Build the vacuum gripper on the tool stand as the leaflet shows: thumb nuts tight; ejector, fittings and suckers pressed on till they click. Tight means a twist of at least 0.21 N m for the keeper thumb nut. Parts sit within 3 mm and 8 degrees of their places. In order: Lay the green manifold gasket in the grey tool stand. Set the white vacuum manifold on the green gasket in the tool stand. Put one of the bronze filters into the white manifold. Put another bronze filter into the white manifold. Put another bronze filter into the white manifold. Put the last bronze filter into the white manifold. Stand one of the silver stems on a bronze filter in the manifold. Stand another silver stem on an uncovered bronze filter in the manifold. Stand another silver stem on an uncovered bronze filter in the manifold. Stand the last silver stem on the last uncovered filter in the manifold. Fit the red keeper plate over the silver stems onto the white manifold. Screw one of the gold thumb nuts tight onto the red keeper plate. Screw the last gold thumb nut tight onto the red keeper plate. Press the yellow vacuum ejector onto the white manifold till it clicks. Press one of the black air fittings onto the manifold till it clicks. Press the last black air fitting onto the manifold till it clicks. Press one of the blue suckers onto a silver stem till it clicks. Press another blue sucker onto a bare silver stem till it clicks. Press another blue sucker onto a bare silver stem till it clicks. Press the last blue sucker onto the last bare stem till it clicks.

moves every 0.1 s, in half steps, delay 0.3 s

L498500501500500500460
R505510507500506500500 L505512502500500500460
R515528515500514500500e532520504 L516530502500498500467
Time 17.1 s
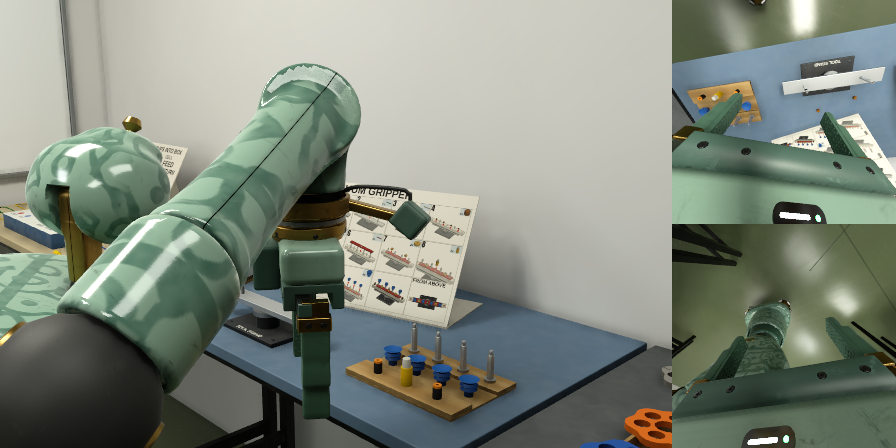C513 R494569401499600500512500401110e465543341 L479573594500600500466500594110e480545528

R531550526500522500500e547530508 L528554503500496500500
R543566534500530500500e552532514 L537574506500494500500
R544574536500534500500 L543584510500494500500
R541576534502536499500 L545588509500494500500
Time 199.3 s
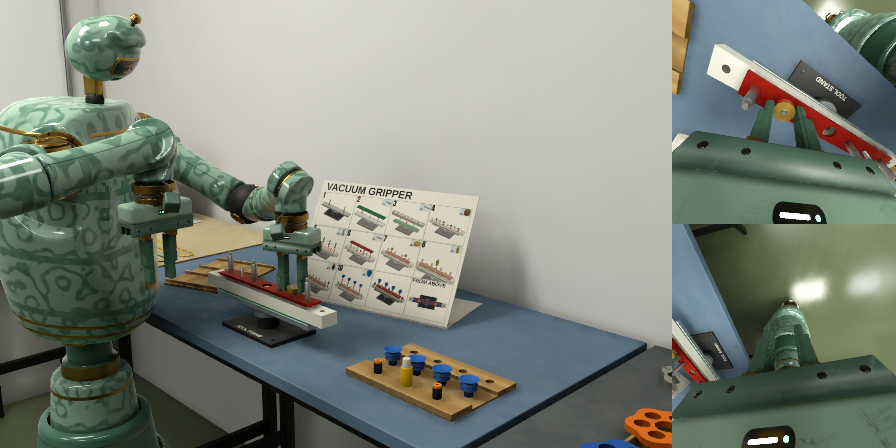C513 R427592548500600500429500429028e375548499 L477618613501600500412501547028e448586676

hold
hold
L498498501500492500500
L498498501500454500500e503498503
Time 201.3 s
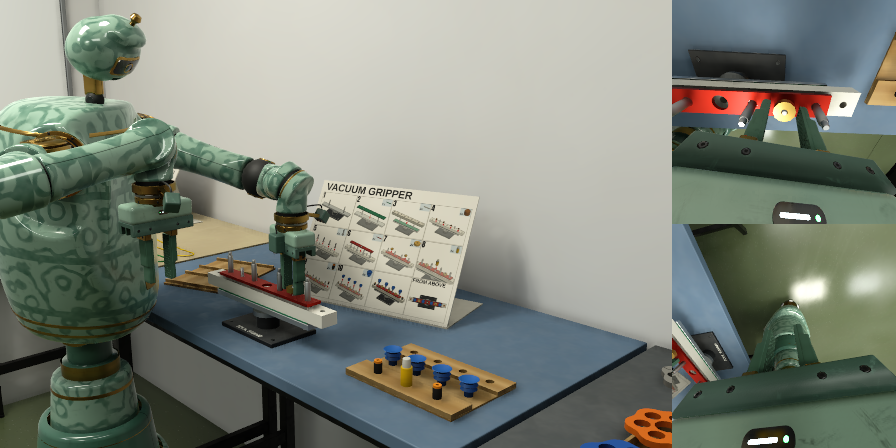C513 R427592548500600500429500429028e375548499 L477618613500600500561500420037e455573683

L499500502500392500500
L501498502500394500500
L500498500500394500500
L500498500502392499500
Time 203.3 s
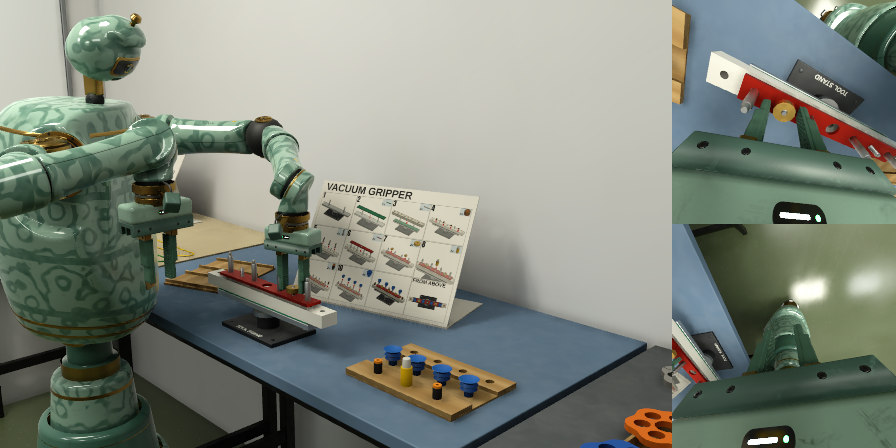C513 R427592548500600500429500429028e375548499 L477618613500600500416500555037e459548682

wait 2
L499498502500546500500
L499498502501592502500
L499498502501606502500
L501498502500608500500
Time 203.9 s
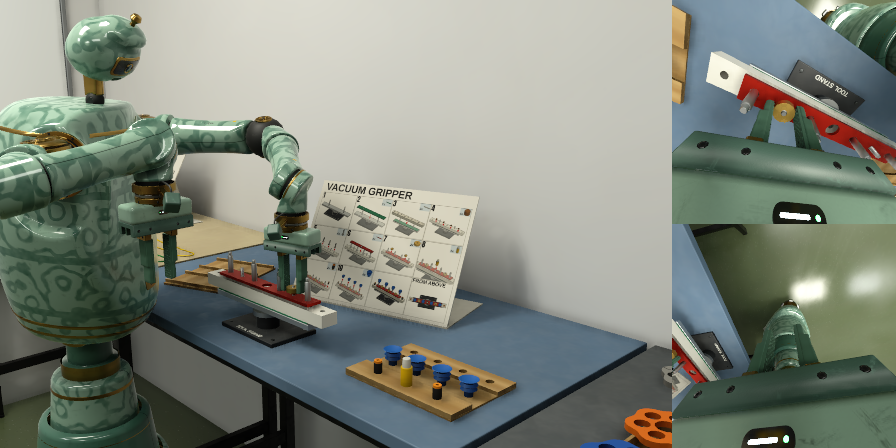C513 R427592548500600500429500429028e375548499 L477619613500600500419500559028e459548682

L501498502500608500500
L501498502500608500500
L500498500500608500500
L500498500501608502500
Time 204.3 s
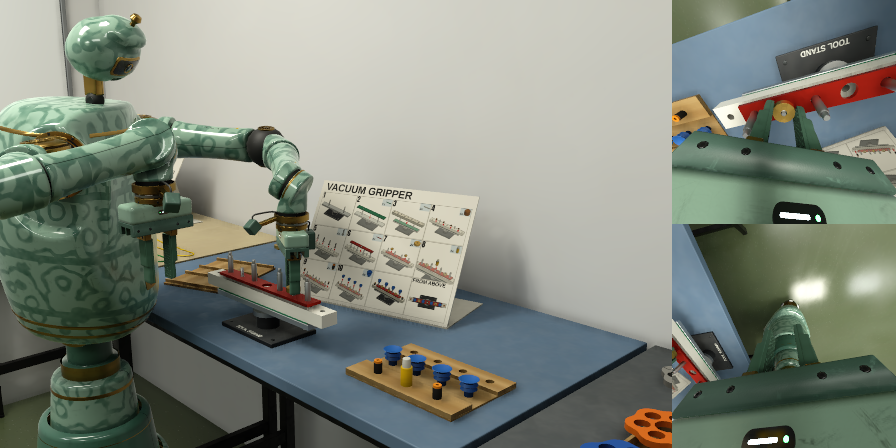C513 R427592548500600500429500429028e375548499 L477619613500600500487500599028e459554683

L500498500499608502500
L500498500498608501500e496532501
L500498500498606501500
L500498500498606501500
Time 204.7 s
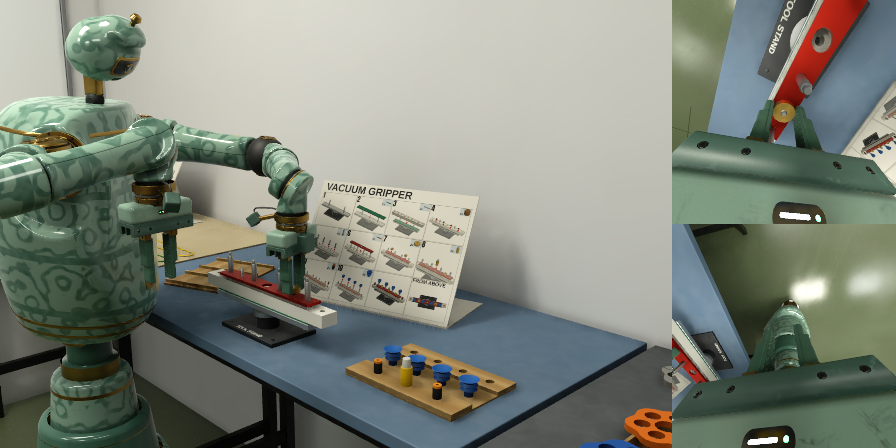C513 R427592548500600500429500429028e375548499 L477619613500600501565500576028e459560684

L498498501498608501500
L498498501500608500500
L498498501500608500500
L498498501501608502500
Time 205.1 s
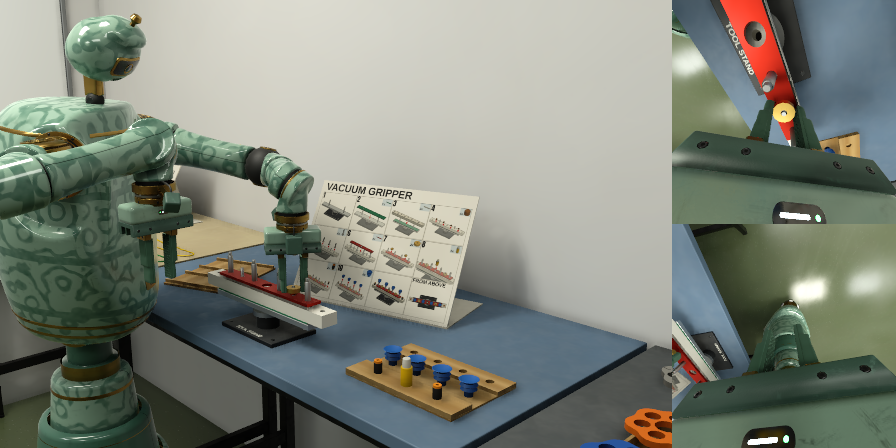C513 R427592548500600500429500429028e375548499 L477619613500600500600500505028e458566684

L498498501501608502500
L498498501501608502500e489528493
L498498501501608502500
L498498501500606500500
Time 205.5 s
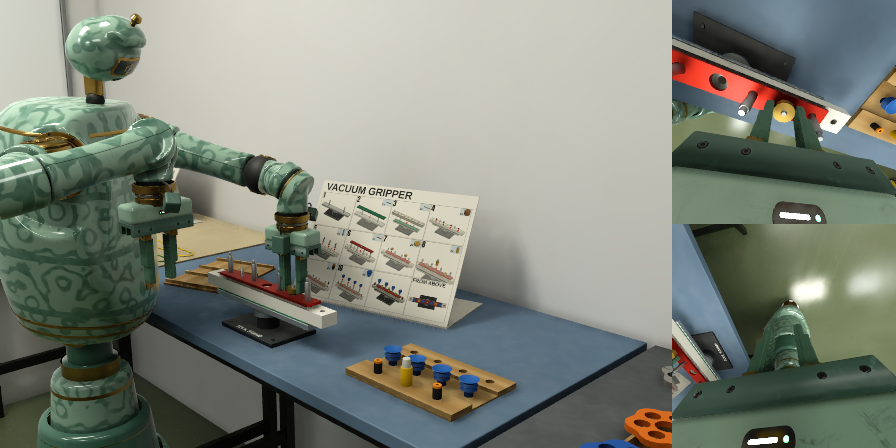C513 R427592548500600500429500429028e375548499 L477619613500600500571500430028e456571683

L498498501500606500500
L498498501501608502500
L498498501499608502500
L498498501498608501500
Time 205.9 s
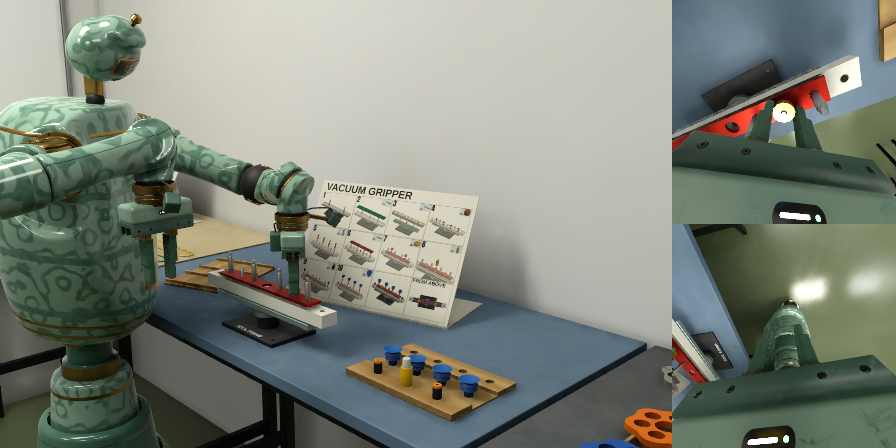C513 R427592548500600500429500429028e375548499 L477619613500600500497500400028e454576682

L498498501500608500500e486524489
L498498501501608502500
L498498501499608502500
L498498501499608502500
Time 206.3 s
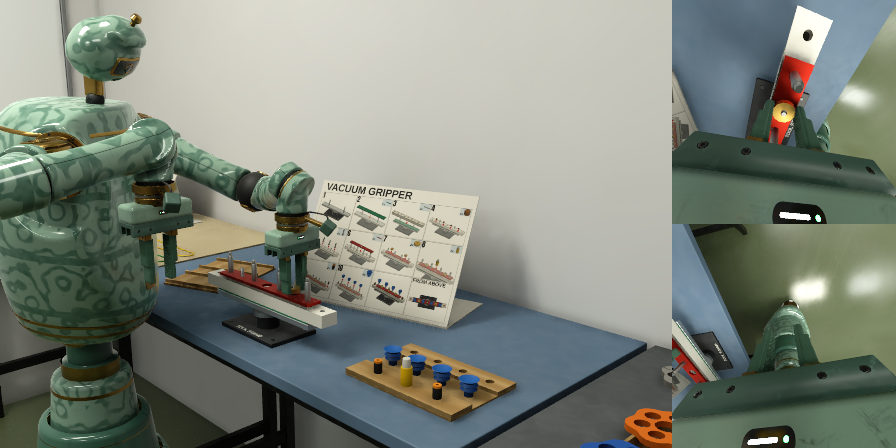C513 R427592548500600500429500429028e375548499 L477619613500600500424500435028e452580680

L498498501501606502500e486520488
L498498501501598502500
L498498501501562502500
L498498501501522502500
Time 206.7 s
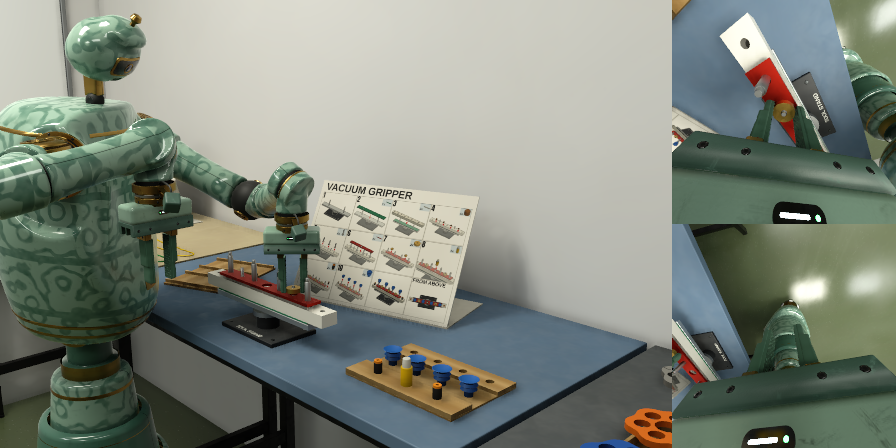C513 R427592548500600500429500429028e375548499 L477619613500600500401500512028e450584678

hold
hold
hold
hold
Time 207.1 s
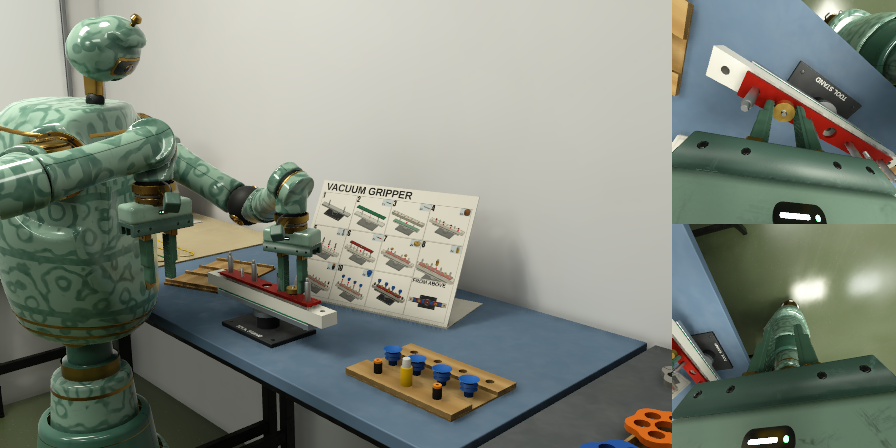C513 R427592548500600500429500429028e375548499 L477619613500600500412500548028e448587676

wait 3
L498496501500500500510
L498496501500500500509
hold
hold
L499500502500474500500
L499498502500430500500
